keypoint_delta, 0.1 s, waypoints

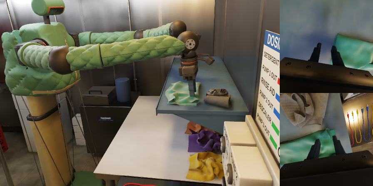R 200 343 911, 11 99 1, -34 5 -94, 37. L 253 307 1212, 30 95 -9, -28 0 -96, 30. Base. Camera 1646, -3 34 94, 100 8 0

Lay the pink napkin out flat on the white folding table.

R484486501505499509501501493 L498500500502499501502498501 B500500500
